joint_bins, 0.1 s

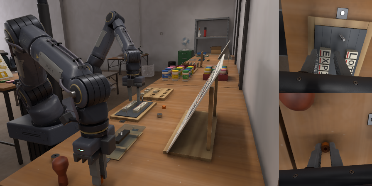R joints 22 39 -3 68 -17 65 -19, 530 -458 29, 0 0 -100, 0 100 0, 17. L joints 2 23 22 119 -35 53 -47, 372 139 46, 0 0 -100, 100 -2 0, 36. Torso joints 416. Base. Camera 798 -829 361, -37 89 -26, 93 37 -4

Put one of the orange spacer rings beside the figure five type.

122 122 128 138 127 127 135 20 132 121 129 125 134 135 118 83 128 128 128 128
